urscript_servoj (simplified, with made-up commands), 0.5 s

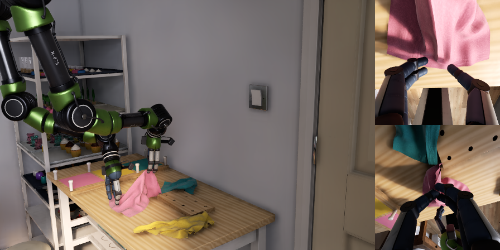R joints -8 11 76 39 -75 112, 523 -85 901, -11 3 -99, -32 -95 0, 0, tips 0 -5 146, 12 4 147, -12 4 147. L joints -38 2 72 -141 61 -78, 364 -70 816, 0 3 -100, -18 -98 -3, 38, tips 0 28 146, 12 -27 147, -12 -27 147. Torso joints 802. Base. Camera -204 -1303 1383, 59 78 -21, 80 -60 -3
right: servoj([-0.1389, 0.1897, 1.3181, 0.6852, -1.3130, 1.9580])
right: rq_move(255)
right: set_thumb([0.000, -0.005, 0.146])
right: set_index([0.012, 0.004, 0.147])
right: set_middle([-0.012, 0.004, 0.147])
left: servoj([-0.6578, 0.0385, 1.2591, -2.4607, 1.0602, -1.3599])
left: rq_move(178)
left: set_thumb([0.000, 0.028, 0.146])
left: set_index([0.012, -0.027, 0.147])
left: set_middle([-0.012, -0.027, 0.147])
set_torso([0.802])
set_base([0.000, 0.000, 0.0000])

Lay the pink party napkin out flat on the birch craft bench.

right: set_thumb([0.000, 0.029, 0.122])
right: set_index([0.012, -0.023, 0.131])
right: set_middle([-0.012, -0.022, 0.131])
left: servoj([-0.6546, 0.0648, 1.1827, -2.4408, 1.0290, -1.4064])
left: set_thumb([0.000, 0.029, 0.146])
set_base([0.000, 0.000, 0.0002])
